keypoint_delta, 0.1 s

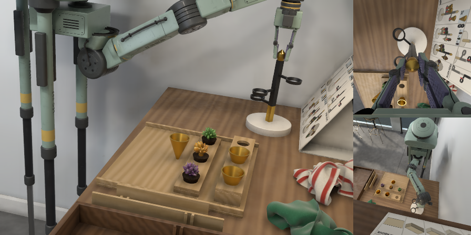R 385 347 1451, 0 100 0, 97 0 -24, 25. Base. Camera 619, 3 39 92, 100 -9 0

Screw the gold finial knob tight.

R499498500510500510490500491 B500500500
